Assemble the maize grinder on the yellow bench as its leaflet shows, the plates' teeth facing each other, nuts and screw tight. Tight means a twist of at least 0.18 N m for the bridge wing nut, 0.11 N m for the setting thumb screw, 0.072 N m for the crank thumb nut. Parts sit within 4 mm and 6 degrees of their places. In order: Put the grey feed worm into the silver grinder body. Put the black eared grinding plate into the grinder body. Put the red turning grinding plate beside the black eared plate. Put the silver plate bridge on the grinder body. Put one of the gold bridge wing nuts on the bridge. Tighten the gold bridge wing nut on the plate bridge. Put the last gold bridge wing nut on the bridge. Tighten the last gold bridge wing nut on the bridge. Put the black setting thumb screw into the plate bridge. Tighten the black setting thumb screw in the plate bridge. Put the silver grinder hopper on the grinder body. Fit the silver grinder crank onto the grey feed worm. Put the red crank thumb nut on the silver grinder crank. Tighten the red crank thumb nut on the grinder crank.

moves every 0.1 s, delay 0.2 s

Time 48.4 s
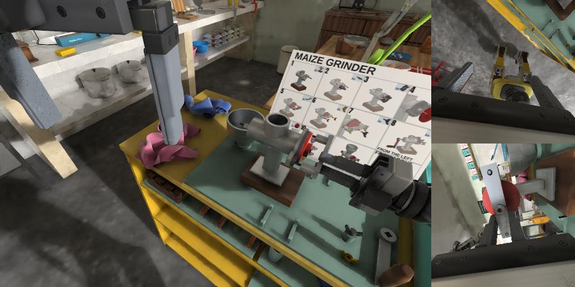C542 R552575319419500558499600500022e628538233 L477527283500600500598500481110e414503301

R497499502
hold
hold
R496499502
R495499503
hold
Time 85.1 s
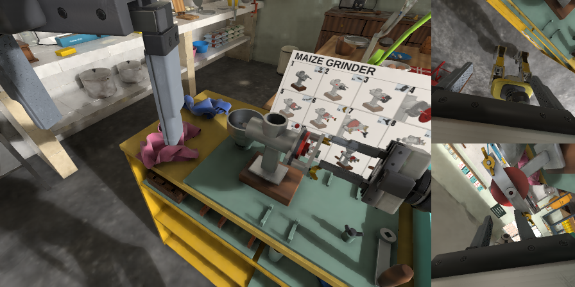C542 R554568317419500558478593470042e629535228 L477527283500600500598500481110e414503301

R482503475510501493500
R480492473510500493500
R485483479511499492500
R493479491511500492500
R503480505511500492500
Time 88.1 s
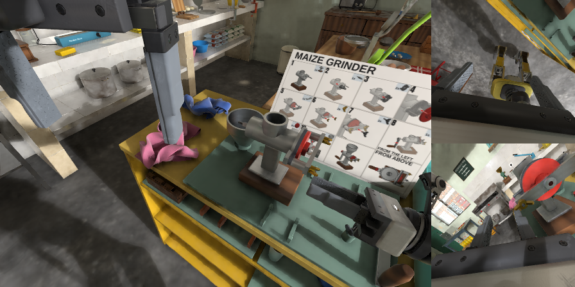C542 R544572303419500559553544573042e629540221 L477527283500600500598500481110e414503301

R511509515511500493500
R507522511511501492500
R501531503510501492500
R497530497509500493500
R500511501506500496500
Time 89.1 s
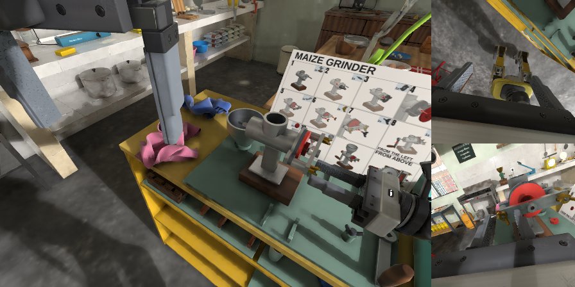C542 R548575312419500559558509581042e628543226 L477527283500600500598500481110e414503301

hold
hold
R501499500500500500460
R502499500497500502460
R501500500481500513464
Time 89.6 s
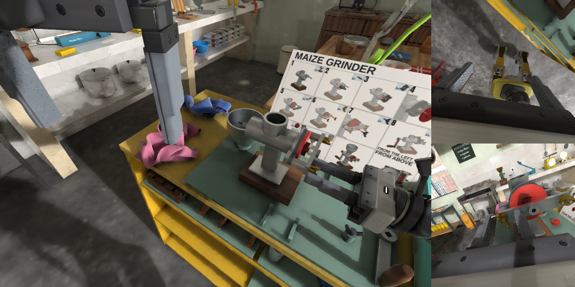C542 R547575313419500559559509581042e628544227 L477527283500600500598500481110e414503300

R501500500464500525500e500493505
R501500501456500532500
R501500501454500533500
R500500500454500533500
R500500500454500533500e500492506
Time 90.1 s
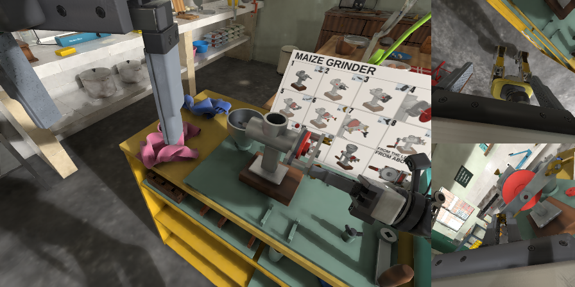C542 R547575313419500559544567560014e628542228 L477527283500600500598500481110e414503301

R500500500454500533500
R500499500454500533500
R500499500454500533500
R500499500454500533500
R501499500453500533500
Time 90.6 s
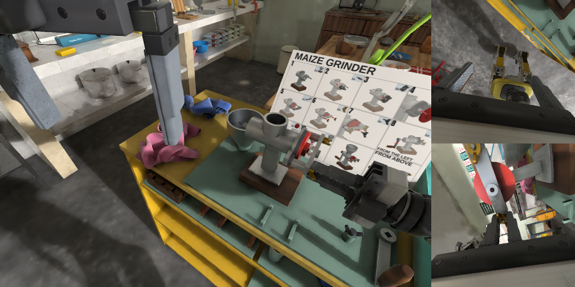C542 R547575313419500559488598483014e628539230 L477527283500600500598500481110e414503300

R501498500456500531500e500491505
R501498500472500520500
hold
R501498501498501503500
hold
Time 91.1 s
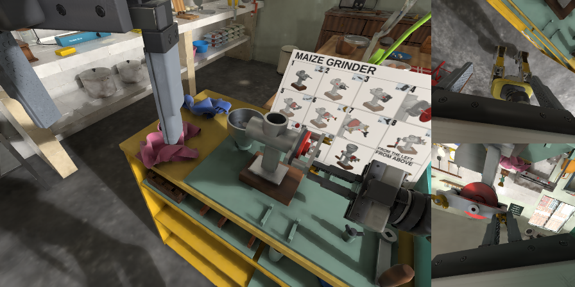C542 R547575313419501558451553430014e628535232 L477527283500600500598500481110e414503300

hold
R501498500495500504500
R501498500491500507500
hold
R501498500497501503500
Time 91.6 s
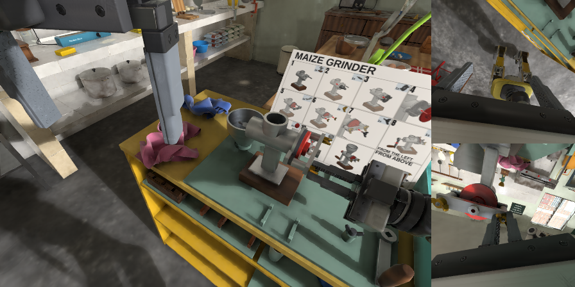C542 R547575313419501558449548428014e628535232 L477527283500600500598500481110e414503300

hold
hold
R501498501500500501516
hold
hold
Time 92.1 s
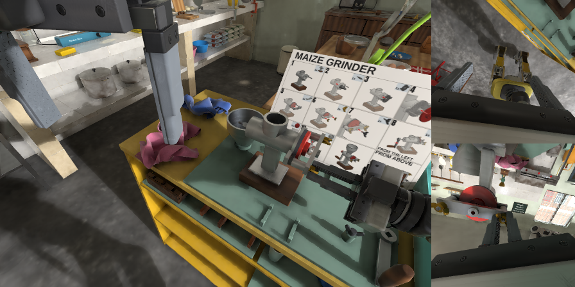C542 R547575313419501558448543426014e628535233 L477527283500600500598500481110e414503300

hold
hold
hold
R510501492
R520501485
R520501485502499496500
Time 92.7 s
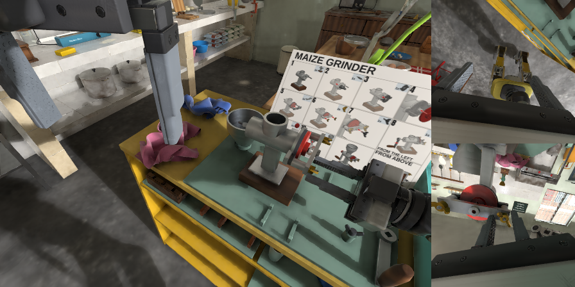C542 R548575313419500558447543426030e628535233 L477527283500600500598500481110e414503301

R513501490505497491500
R510502493511493482500e500498485
R511503493516489474500e501497485
R513505492521485469500
R512504492524481467500
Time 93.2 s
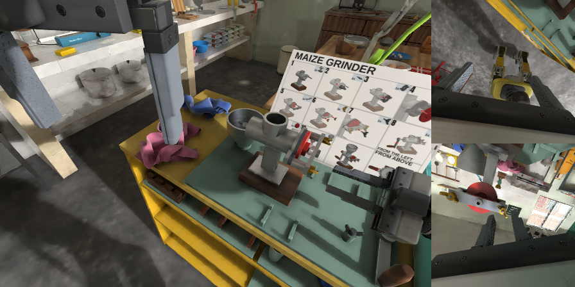C542 R555575307417505556454551428030e630533222 L477527283500600500598500481110e414503300

R511506491524478467500
R512507491524476468500
R511507492524474470500
R511507492524473471500
R511508492523472471500
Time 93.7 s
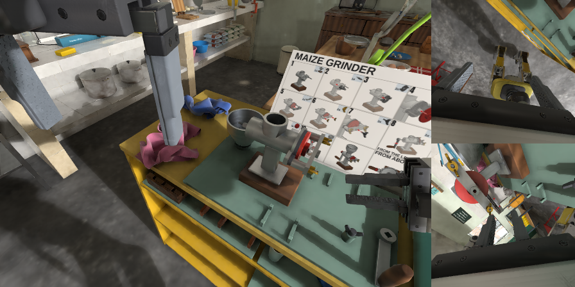C542 R562578302414539534523587457030e630530220 L477527283500600500598500481110e414503301

R511509492522472470500
R510511492520472469500e498489509
R510513492517472467500
R509516493514473465500
R509518494511474464500
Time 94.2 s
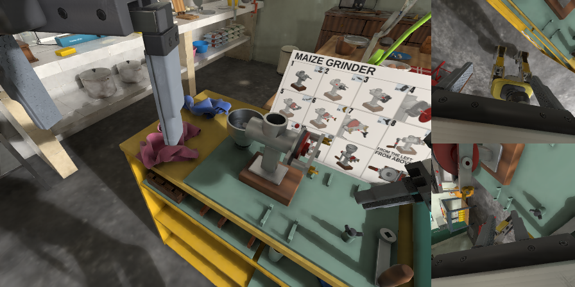C542 R568583298433573517575564518030e630527223 L477527283500600500598500481110e414503301

R508519495506473464500
R507518495502471466500e489487541
R505514497498472474500e486490541
R504510499495476482500e487493534
R503506500496486490500
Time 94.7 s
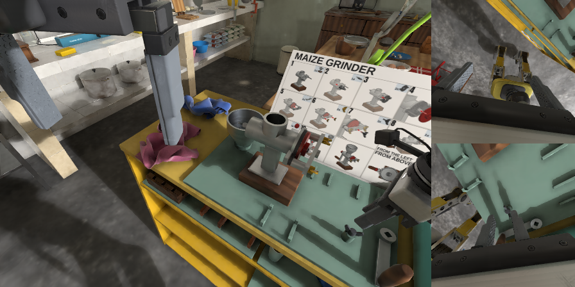C542 R572592295484598508574506567030e627520237 L477527283500600500598500481110e414503301

hold
R500500499500499500500
hold
hold
R499509500499501501500
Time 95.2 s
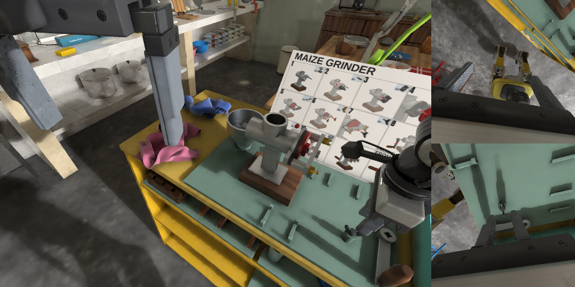C542 R573595294500600502557498582030e623518246 L477527283500600500598500481110e414503301

R499518500497501501500
R500521500
R500518500499500501500
R499515500
R499513500
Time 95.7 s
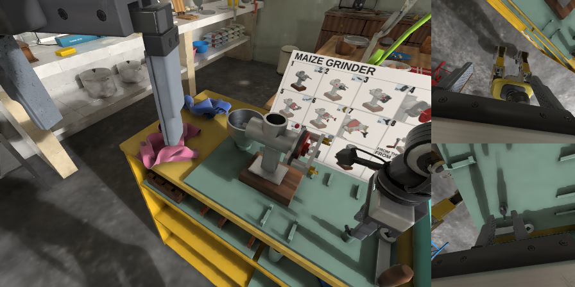C542 R573601294500600499558501582030e623520248 L477527283500600500598500481110e414503300

R500508500
hold
hold
R500500500500500500470
hold
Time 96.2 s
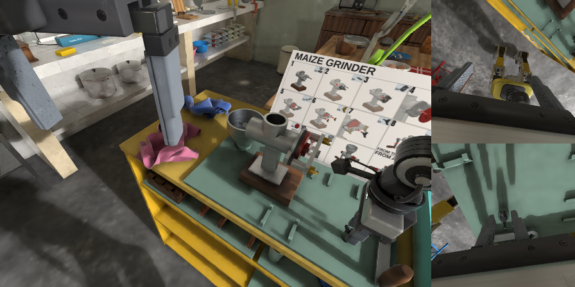C542 R573607294499600499558502582030e622522250 L477527283500600500598500481110e414503301

hold
hold
hold
hold
R500491500
R499482500
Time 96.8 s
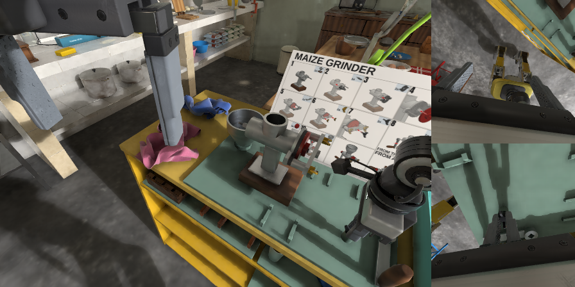C542 R573607294499600499558502582012e622522250 L477527283500600500598500481110e414503301

R499480501501501502500
R498483502503502505500
R495484506506503510500
R492483511509503517500e510503473
R488478518511502526500e511507468
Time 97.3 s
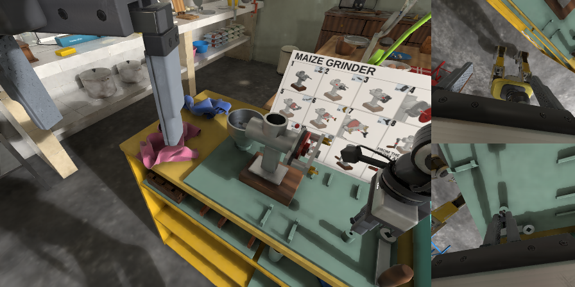C542 R572598295494600502559502581012e624521246 L477527283500600500598500481110e414503301

R485473523512502534500
R485472525510506539500
R487474525506511541500
R491477522501516541500
R496481519497520540500
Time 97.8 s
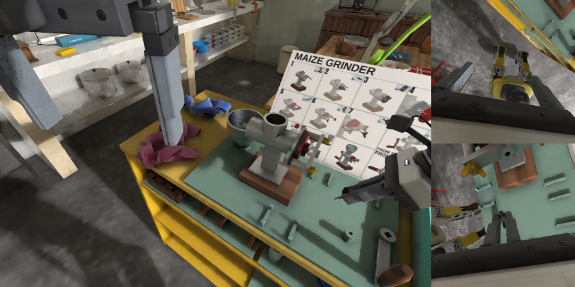C542 R565585305443579522560521577012e629526231 L477527283500600500598500481110e414503301

R500486515494522538500
R503491512492522537500
R503494509492520535500
R503496507493518532500
R502497506496513527500
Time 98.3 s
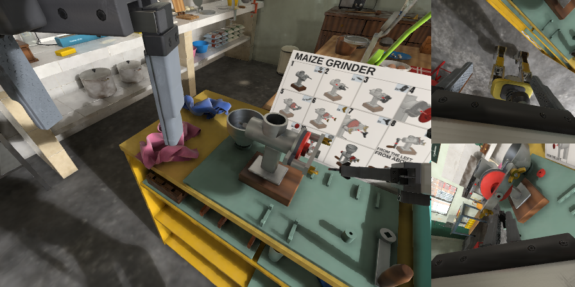C542 R565578314416530546552568551012e629534225 L477527283500600500598500481110e414503301

R499497505498507521500
R494497506499503513500
R491498507500501506500e499502510
R493500505
hold
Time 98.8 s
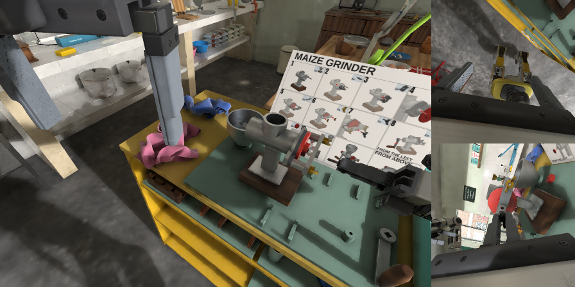C542 R564576317419501559530587540012e629540225 L477527283500600500598500481110e414503301

hold
hold
R497499501
R495499503
R494499504
R494499504500501501500
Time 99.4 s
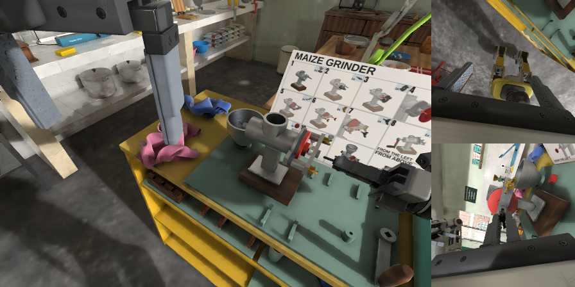C542 R562576318419500559529587540011e629540227 L477527283500600500598500481110e414503301

R495500503
R496500503500500500500
R498500502
hold
hold
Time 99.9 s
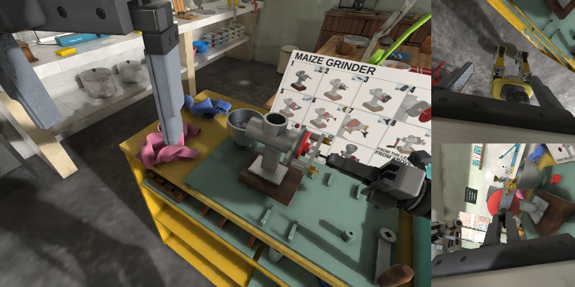C542 R559576320419500559529587540011e628541229 L477527283500600500598500481110e414503301

R498500501
R496500503
R494500504
R495500504497500502500
R497499502482500513500
